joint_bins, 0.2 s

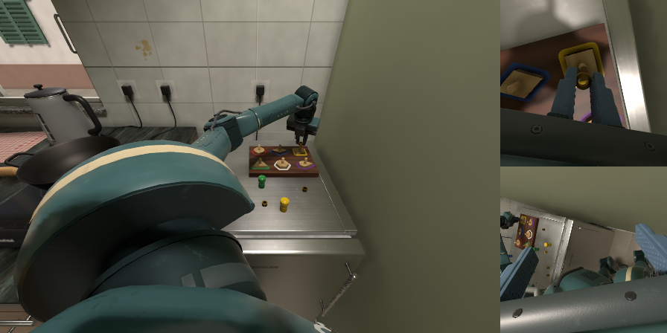R joints 31 132 44 97 -27 99 -126, 187 -237 580, 60 31 -74, -2 -92 -40, 110. L joints 67 56 -54 60 -120 81 31, 584 542 83, 29 18 -94, 54 -84 0, 17. Torso joints 379. Base. Head 60 38. Camera 72 75 469, 39 68 -62, 87 -50 0

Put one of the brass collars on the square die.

128 128 128 128 128 128 128 255 131 124 128 119 127 126 123 0 128 128 128 128 128 128
